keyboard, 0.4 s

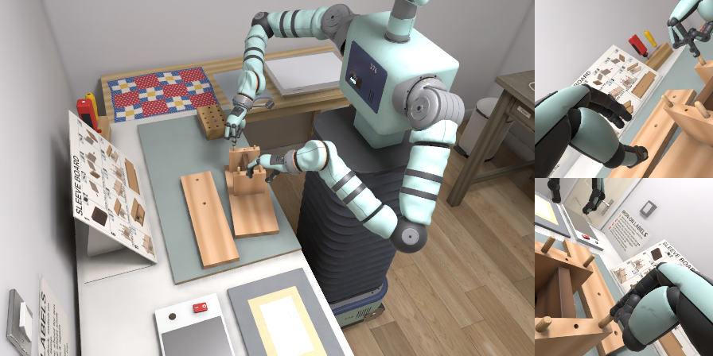R -66 856 1016, -8 94 -33, -48 -33 -81, 0, tips 18 36 68, 15 37 104, 5 36 63. L 19 824 839, -33 93 15, 93 35 -12, 36, tips 13 -15 105, 18 -64 106, 4 -64 105. Base. Camera 1867, 3 70 71, 100 -5 0

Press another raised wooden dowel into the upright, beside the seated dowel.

R> a1 f5 index 0 3 0
